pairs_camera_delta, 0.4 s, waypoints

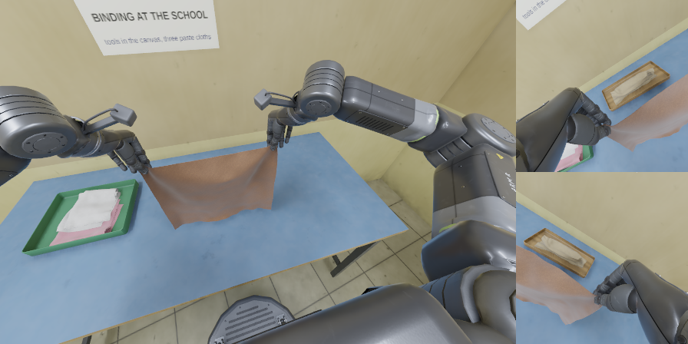R 43 -77 511, -14 71 69, -27 -70 66, 0, tips 15 44 125, 22 52 126, 4 49 126, -13 47 122, -28 49 109. L -290 -13 449, 13 66 74, 27 70 -67, 0, tips 15 -39 125, 22 -50 126, 3 -47 126, -13 -47 121, -28 -49 109. Base. Camera 674, 0 -69 -72

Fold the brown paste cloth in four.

R: position x=-1 y=+0 z=-1 grip=+1 thumb thumb_x=+2 thumb_y=+18 thumb_z=-7 index index_x=-2 index_y=-12 index_z=-4 middle middle_x=+1 middle_y=-5 middle_z=-3 ring ring_x=+0 ring_y=+0 ring_z=+0 little little_x=+0 little_y=+0 little_z=+0 | L: position x=+0 y=+0 z=+0 grip=+1 thumb thumb_x=+2 thumb_y=-17 thumb_z=-6 index index_x=-2 index_y=+11 index_z=-4 middle middle_x=+1 middle_y=+3 middle_z=-2 ring ring_x=+0 ring_y=-1 ring_z=+0 little little_x=+0 little_y=+0 little_z=+0 | base forward=+0 left=+0 turn_left=+0.0
